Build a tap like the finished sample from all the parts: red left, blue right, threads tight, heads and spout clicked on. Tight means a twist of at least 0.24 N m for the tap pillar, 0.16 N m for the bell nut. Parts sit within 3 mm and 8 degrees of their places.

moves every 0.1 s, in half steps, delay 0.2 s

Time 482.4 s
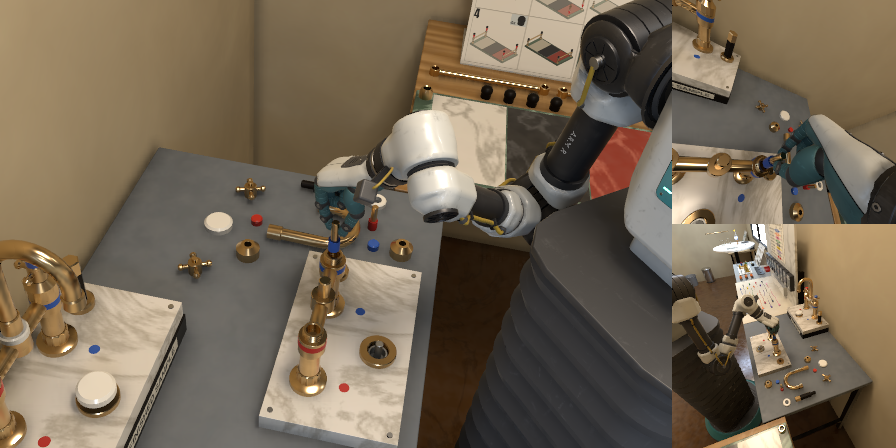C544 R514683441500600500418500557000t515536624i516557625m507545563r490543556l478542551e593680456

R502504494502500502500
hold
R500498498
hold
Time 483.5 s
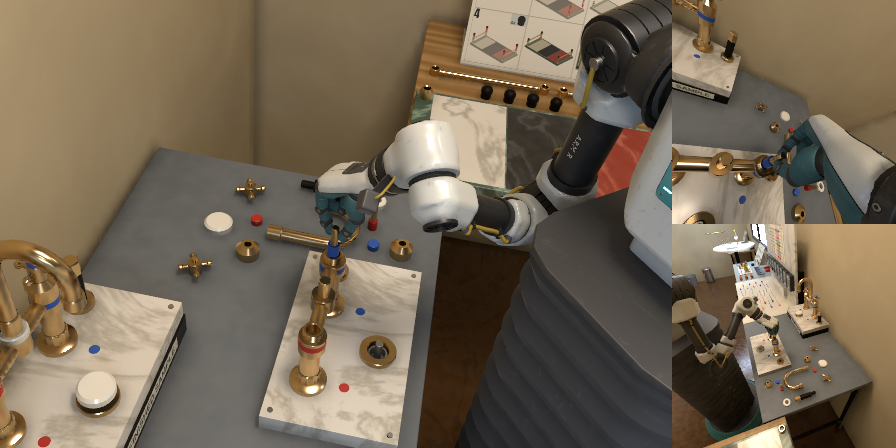C544 R514685441498600501418498557000t515536624i516557625m507545563r490543556l478542551e596681453

hold
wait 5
R500500498
hold
R502502498
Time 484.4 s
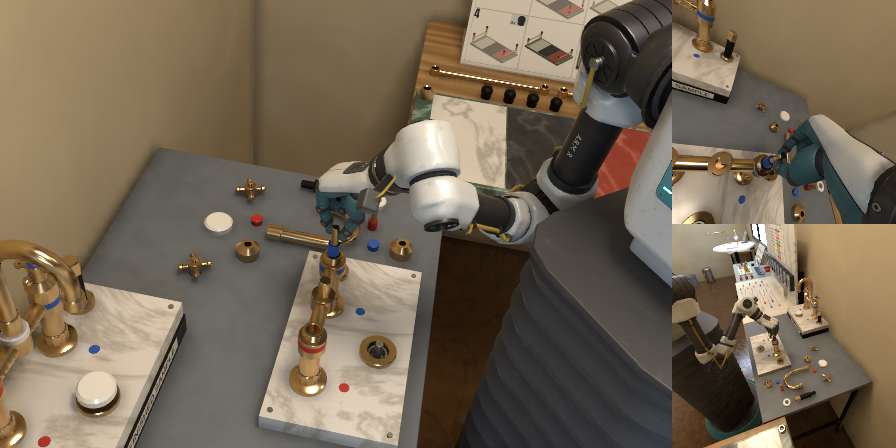C544 R514685441498600501418498557000t515536624i516557625m507545563r490543556l478542551e596681453

R502502498
R500504496
R500504496
R500504496
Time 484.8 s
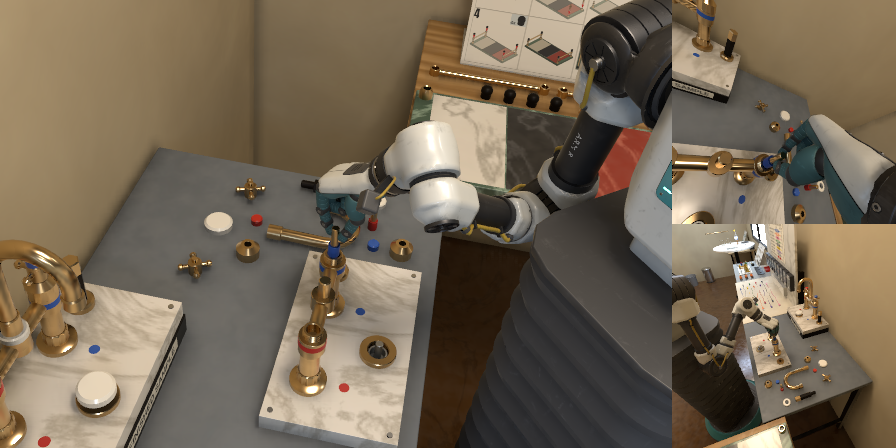C544 R514686441498600501418498557000t515536624i516557625m507545563r490543556l478542551e597681454

R500504496
R500504496
R500502498
R500500498
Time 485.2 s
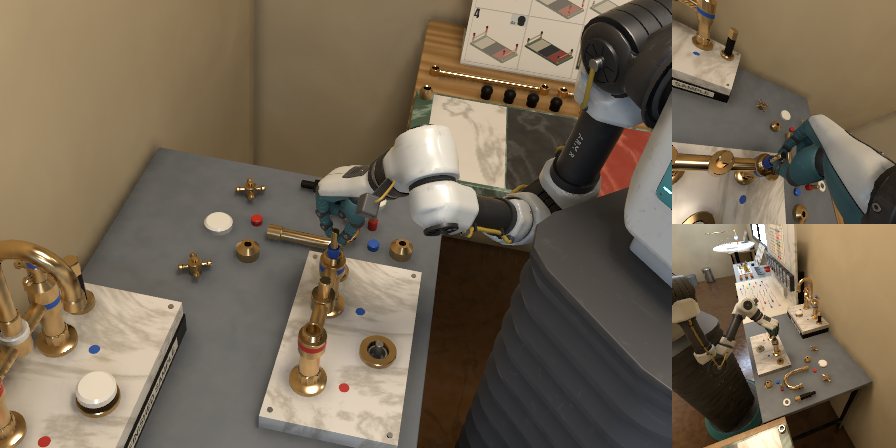C544 R514687441498600501418498557000t515536624i516557625m507545563r490543556l478542551e598681454

hold
hold
hold
hold
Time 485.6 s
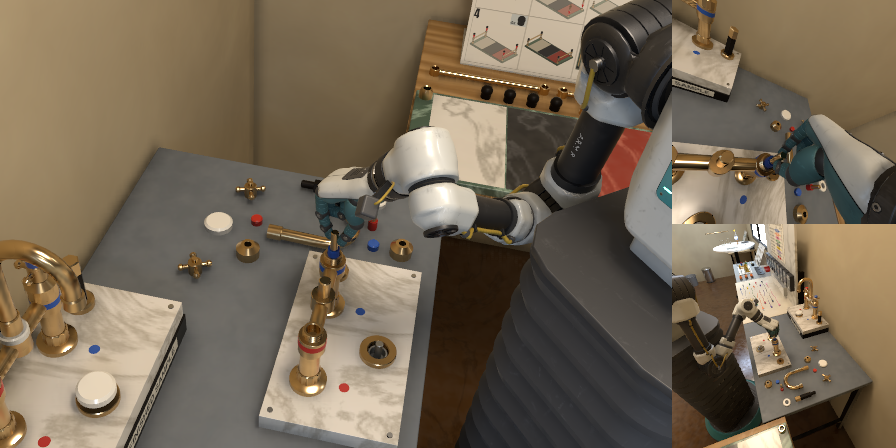C544 R514688441498600501418498557000t515536624i516557625m507545563r490543556l478542551e598681454

R500500496
R500504498
R500508498
R500508496
R500506496
R500506498
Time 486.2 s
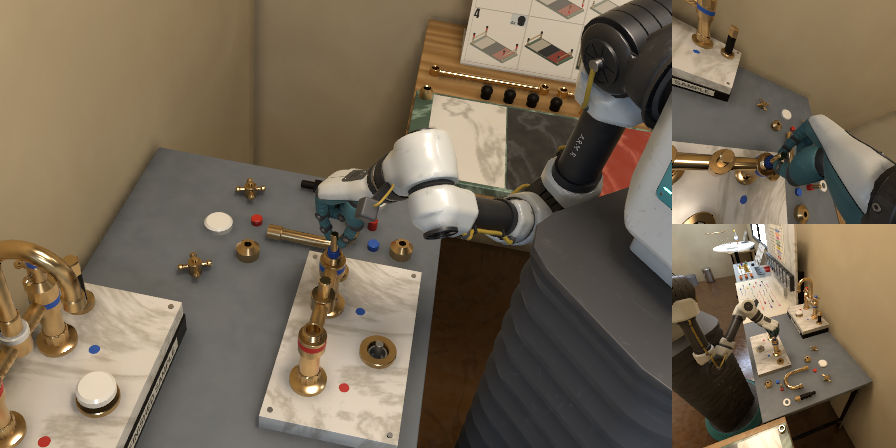C544 R514689441498600501418498557000t515536624i516557625m507545563r490543556l478542551e599681454

R500504498
R500506496
R500508496
R500508498
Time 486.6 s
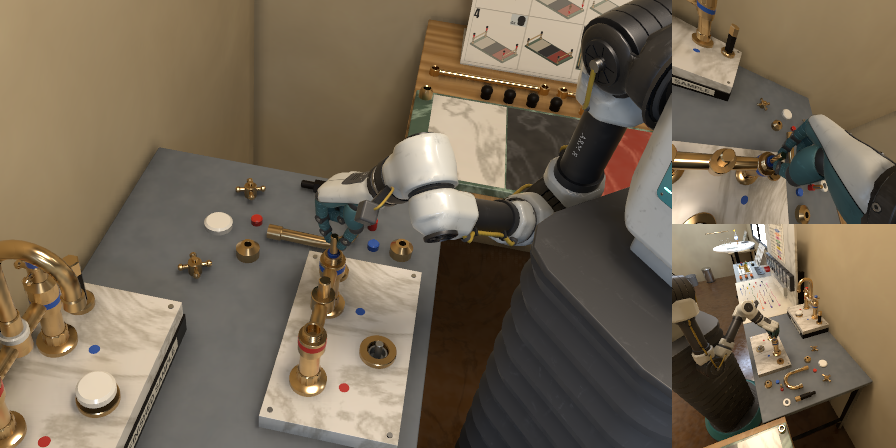C544 R514690441498600501418498557000t515536624i516557625m507545563r490543556l478542551e600681454

R500506498
R498504496
Ri501492497
R498500494
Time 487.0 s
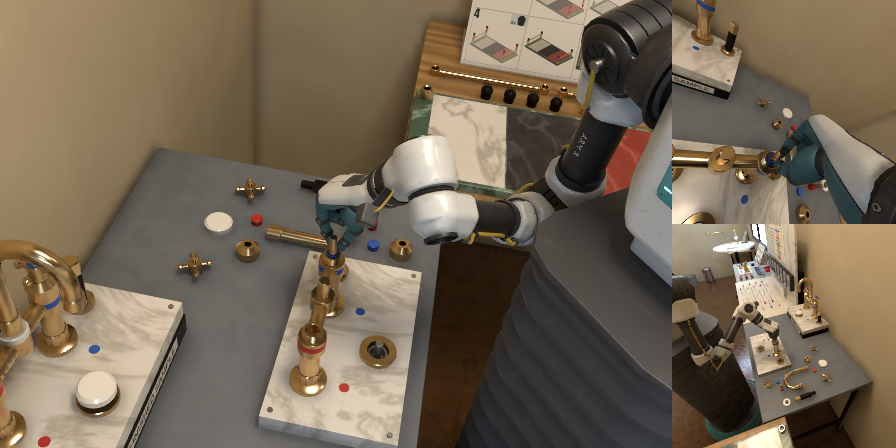C544 R514691441498600501418498558000t514539624i516555625m507545563r490543556l478542551e601680455

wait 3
Rt502503499i501496499
Rt501500500i500500501
Rt500498500i500502500
Rt500496500i499504499
Rt501488500i499511499m500500502r500499502l500499501
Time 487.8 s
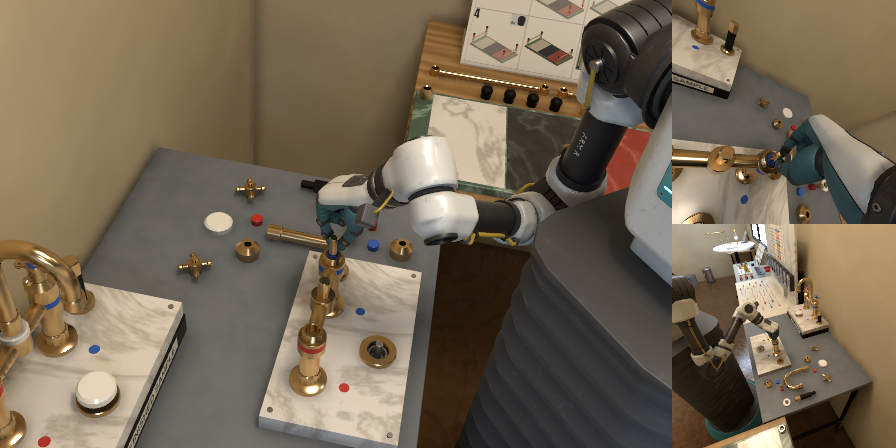C544 R514691442498600501418498558000t514540623i516555625m507545563r490543556l478542551e601680455

Rt502479500i499520499m500500504r500500504l500500503
Ri499517501m500499504r500499505l500499503
Rt501490501i500509501m499499507r500497505l501497504
Rt500498501i500501501m499499507r500497504l501498505
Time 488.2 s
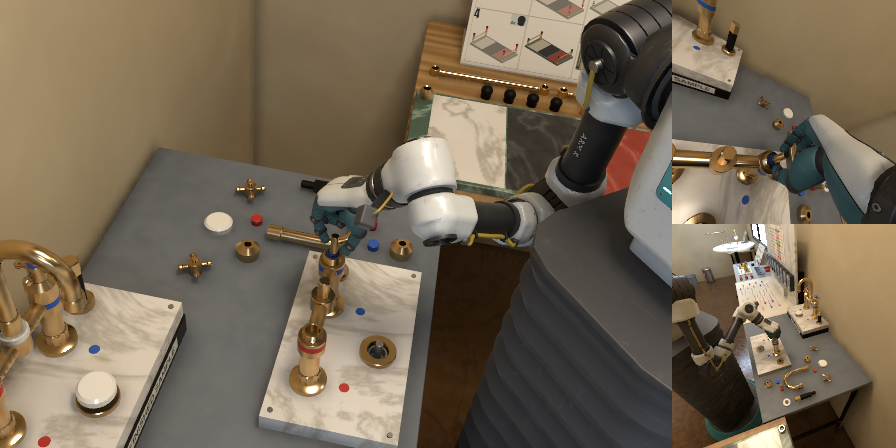C544 R514692441498600501418498557012t514529624i515566624m507545565r490542558l478541552e601680455

Rr500499504l500500503
Rm500500503l500501503
R500496496t500501500m500500502r500500502l500500502
R500490496r500500502
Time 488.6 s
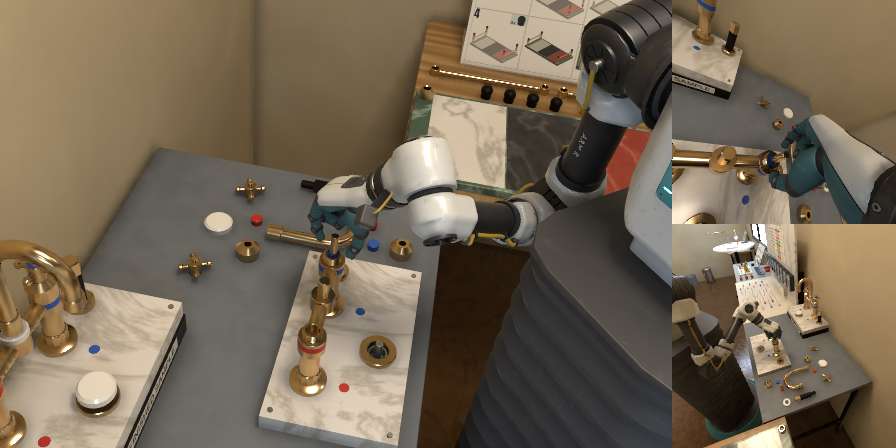C544 R514692441498600501418498557025t515519625i515574625m506543572r490540563l479539558e601680455

R498482496
R498476496
R500472498
R500470498
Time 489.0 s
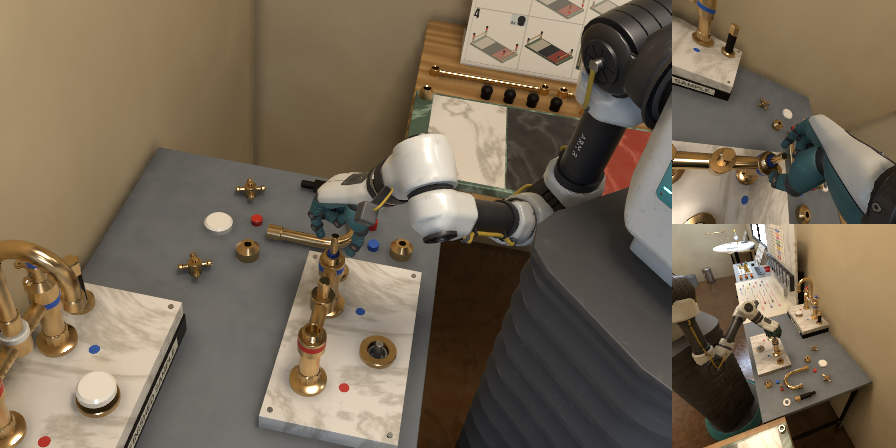C544 R514690441498600501418498557025t515519625i515574625m506543574r490540566l478539560e600681454

R498474498
R498482498
R500490498
hold
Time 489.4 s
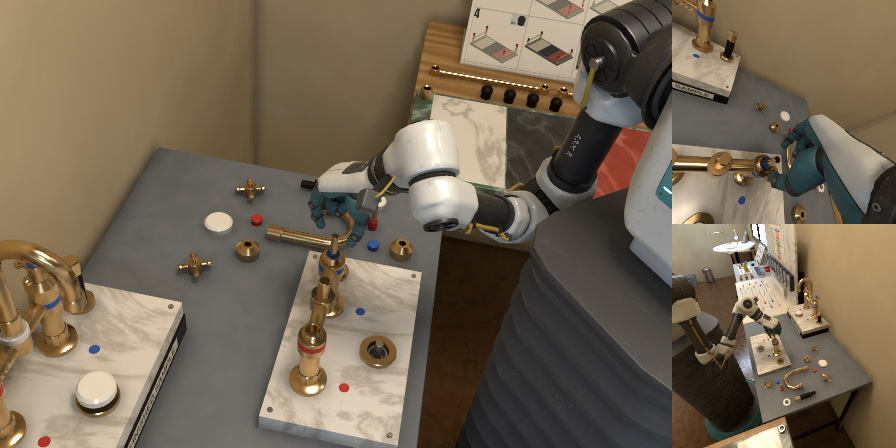C544 R514685441498600501418498557025t515519625i515574625m506543574r490540566l478539560e596681454

hold
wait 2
R500494494t500506500i500495500
R502492492
R502492492i500495500
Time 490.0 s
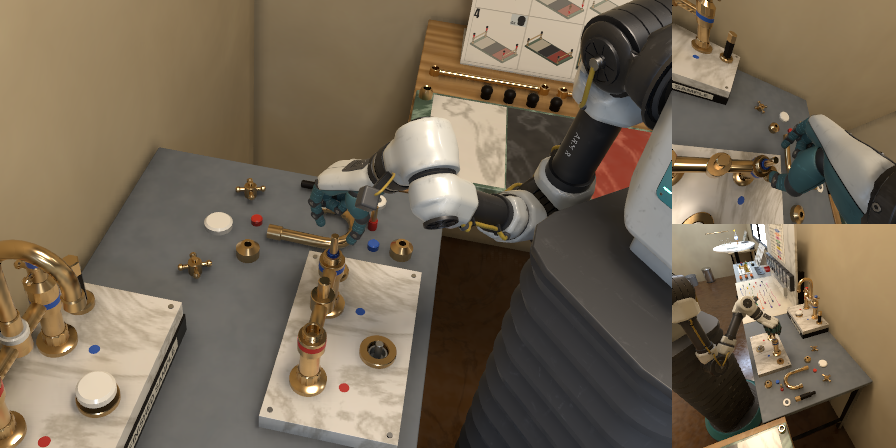C544 R514684441498600501418498557024t515519625i515574625m506543574r490540566l478539560e595681454

R502496492t500505500i500495500
Rt500505500i500495500
Rt500505500i500495500
Rt500505500i500495500
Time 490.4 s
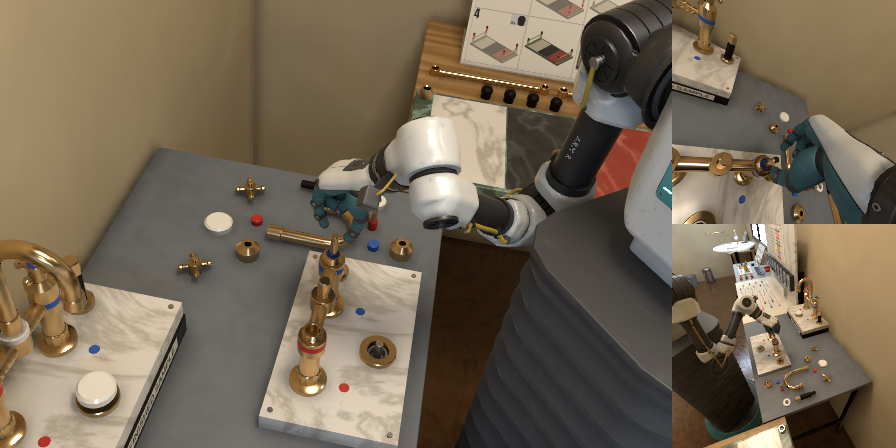C544 R514683440498600501418498557014t515526625i515568626m506543574r490540566l478539560e595681452

Rt500505500i500495500
Rt500505500i500495500
Rt499505500i500494500
Rt500505500i501494500
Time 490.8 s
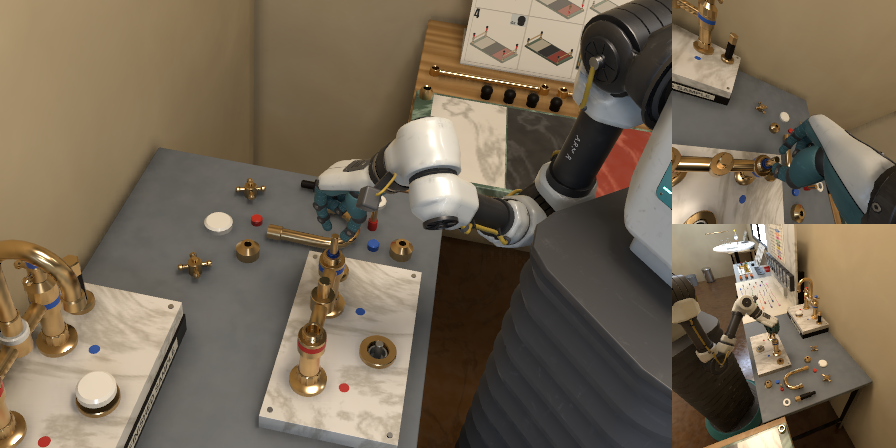C544 R514683440498600501418498557005t515533625i516562626m506543574r490540566l478539560e595681451

Rt500505500i501494500
Rt500505500i501494500
R500500496t500505500i500494500
R500502496t500505498i500494498r500500499
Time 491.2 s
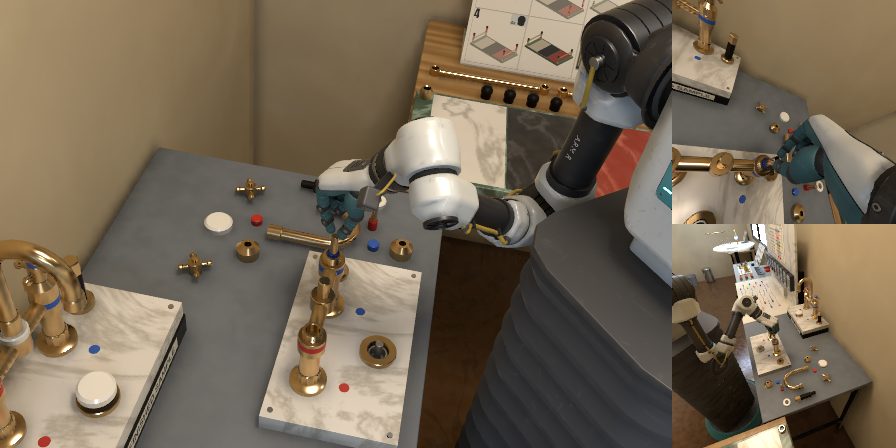C544 R514683440498600501418498557000t515538625i516556626m506543574r490540566l478539560e595681451

R500504496t501514495i502485494m500500497r500500498l500500498
R502502496t502524490i504478490r500500497l501500497
R502502498t501508498i501496499m500500497r500500497
R502504498t501505499i500501500
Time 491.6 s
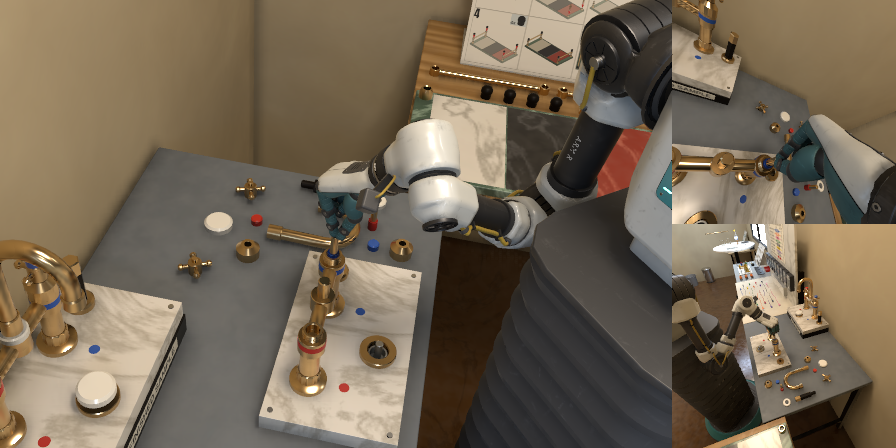C544 R514684440498600501418498557000t515540625i517549625m506543573r490540565l478539559e596681451

R500506498t503521492i503482492m500500499r500501499l500501499
Rt502519494i502485494m500500497r500501498l500501498
Rt501503499i500501500m500500499r500501500l500501500
Rt501503499i498500500m500500501r500500501l500500502
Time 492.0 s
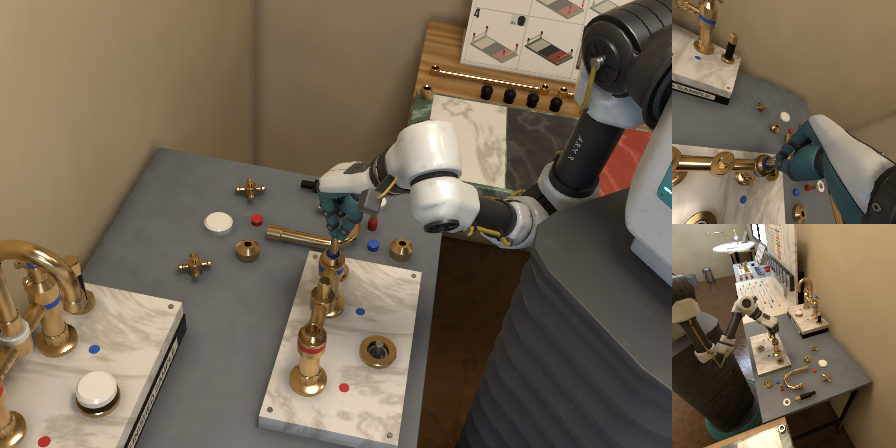C544 R514684440498600501418497557000t514541625i517549625m506543571r490541562l479540556e596681451

Rt501510497i497493497m500500503r500499503l500499503
Rt504532485i504472485m500500499r500500499l500500499
Rt505531487m500500497r500500497
Rt505531486i506471484
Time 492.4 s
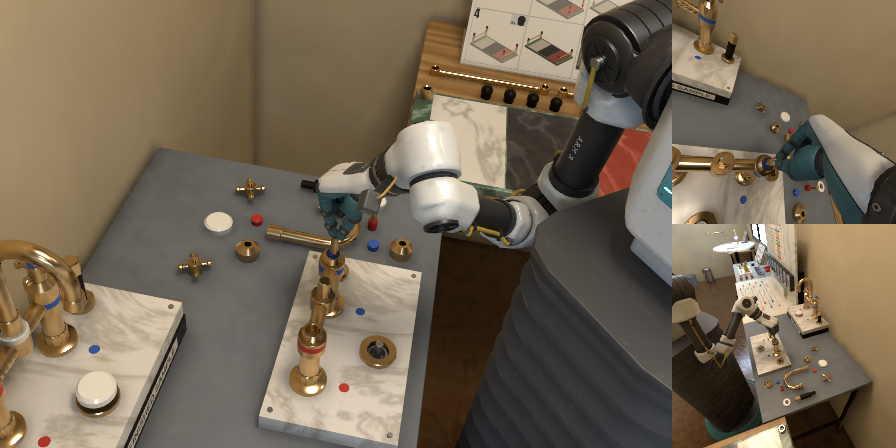C544 R514685440498600501418497557000t513541625i517551626m506543571r490540564l479540558e596681451

Ri506470484m500500497r500500497l501501498
R502502496m501500497r500500497l501501498
R502496496l500501498
R498486496m500500497r500501497l500500498
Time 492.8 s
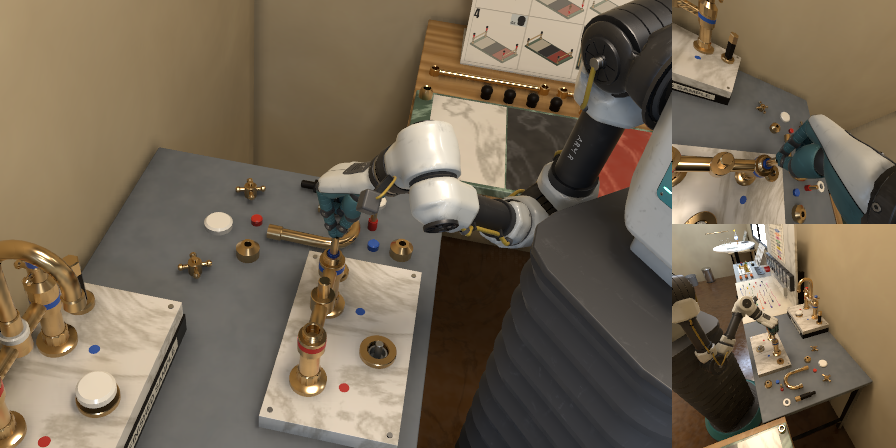C544 R514685440498600501418498557000t510545624i517551625m506544567r490541560l479541555e596681451

R482476500498496498500t508527487i505472485l500500498
R468468504498492496500t506504498i501495498m500501500r500501500l500500499
R466470506498492496500t506505498i501494498m500500503r500500503l500499502
R476480504500494498500t506514495i502485494m500500504l500499503
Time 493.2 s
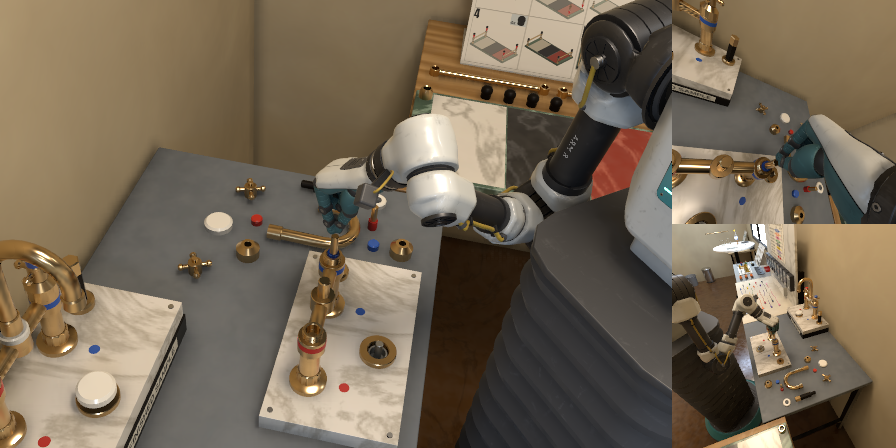C544 R512682440499600500417499556000t510545624i517550625m506544564r490542557l479541552e593681452

Rt506527488i505473487m500500501r500500501l500500501
R498494496t505521492i503480491m500501499r499501499
Rt503500500i498502500m500500501r500500501l501500500
Rt506500501i499503501m500499504r500499503l501499503
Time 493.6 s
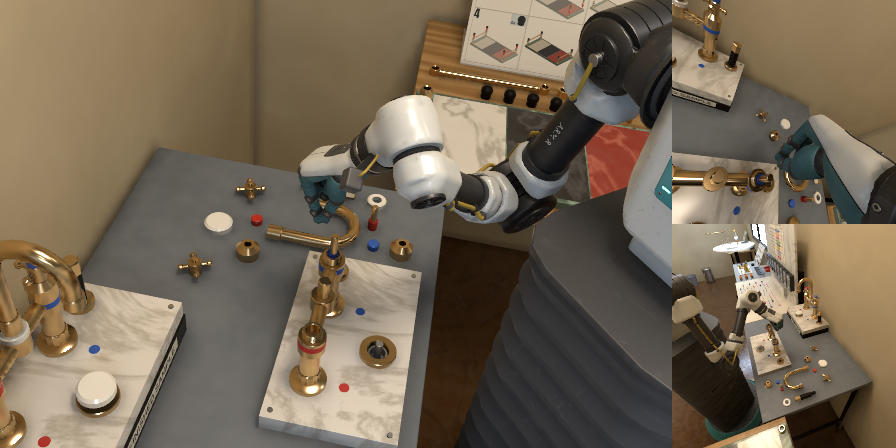C544 R508679442500600500415500553000t510544624i518548625m506544567r490542560l478540554e584679460

Rt508520492i504481491r500499504
Rt507530486i506471485m500500499r499500500l500501500
Rt506524490i505477489m500500497r500500497l500500498
Rl500500498
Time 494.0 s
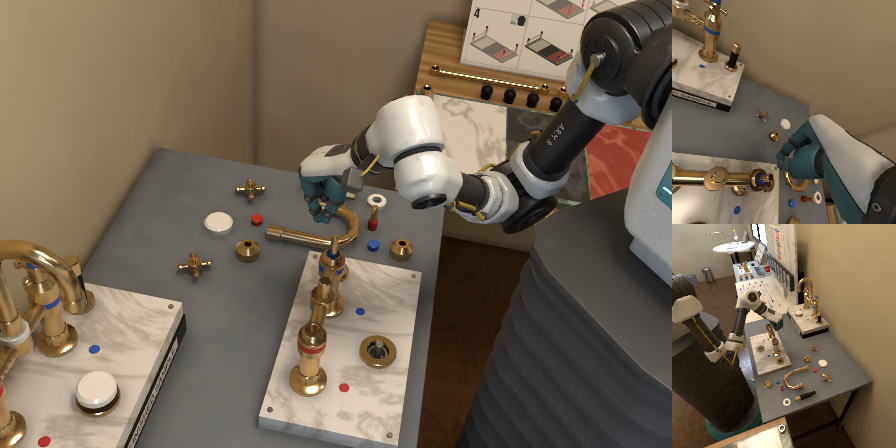C544 R508679441500600500415500553000t511543624i517550625m506543570r490541562l479540556e584679460

Rt509520492i504481491m500500497r500501497l500500498
Rt508518493i503482492r500501499
Rt507511496i501493497m500499503r500501499
Rt503488503i500517504m499500524r500500501
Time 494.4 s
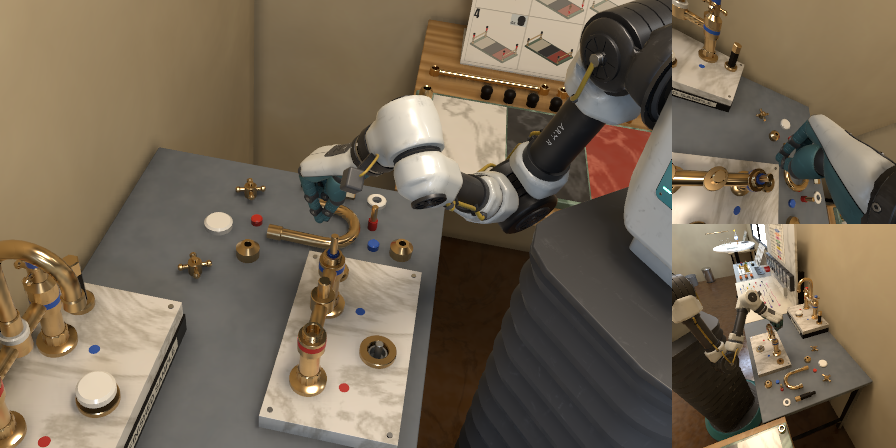C544 R508679441500600500415500553000t509545623i517549625m506544566r490541559l478540554e584679460

Rt504466504i502542503m498525551r500498503l501500502
Rt503450501i505552499m499552554r500497504l501498503
Rt504457498i506539497m501561535r500499506l500499505
Rt503472495i505519496m502543510l500499504
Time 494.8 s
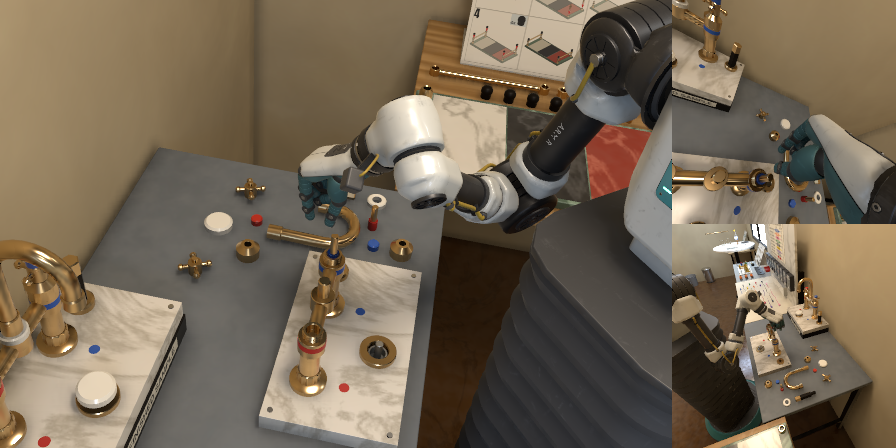C544 R508679441500600500415500553023t512525628i518575629m505551604r490541560l479540554e584679460

Rt502487497i503507498m501520500r500501503
Rl500500502
Rr500500501
R498498496t500511501i500493500m500493499
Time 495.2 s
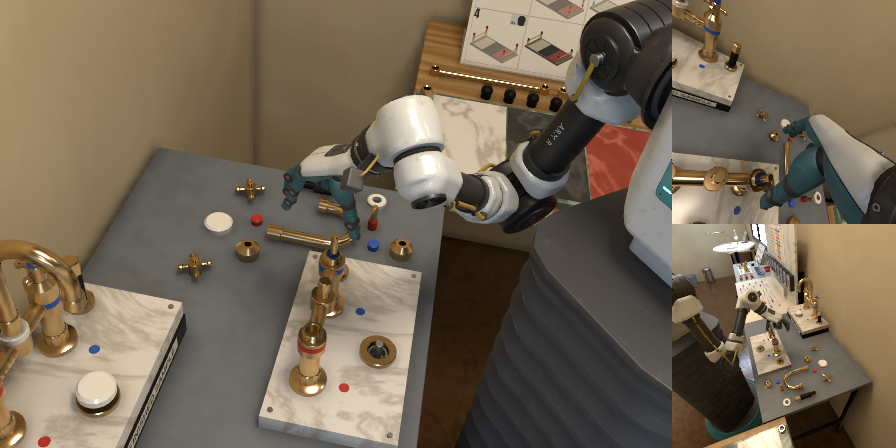C544 R508679441500600500415500553096t515489623i524604625m506605626r490540565l479539559e584679460

R490498498i500488501m500488499
R478498500t500515501i500487501m500489500
R458498504t500506500i500490500m500488500
R438500508t500508500i500496500m500496500r500500499l500500499
